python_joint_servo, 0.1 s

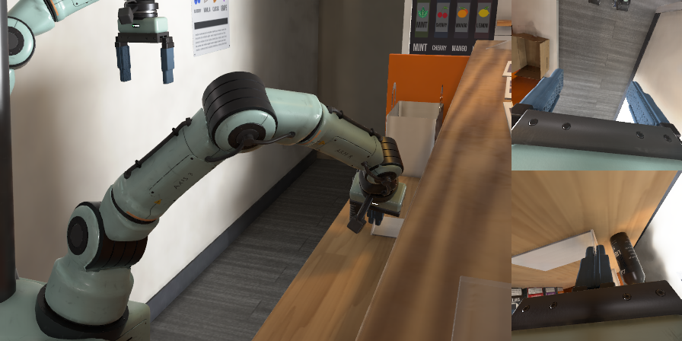R joints -65 -26 -103 96 9 37 -61, 316 -545 36, 67 12 -73, -1 99 16, 2. L joints -61 29 -17 49 -13 111 40, 294 -47 298, 0 0 -100, 0 100 0, 94. Torso joints 280. Camera -799 -733 492, 88 35 -31, 37 -93 -1
right.servo_j([-1.142, -0.459, -1.795, 1.668, 0.160, 0.643, -1.068])
right.gripper.move(0.002)
left.servo_j([-1.058, 0.506, -0.299, 0.857, -0.221, 1.932, 0.694])
left.gripper.move(0.094)
torso.move(0.280)

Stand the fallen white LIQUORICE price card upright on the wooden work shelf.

right.servo_j([-1.100, -0.447, -1.763, 1.670, 0.174, 0.661, -1.076])
right.gripper.move(0.000)
left.servo_j([-1.059, 0.504, -0.299, 0.859, -0.222, 1.931, 0.694])
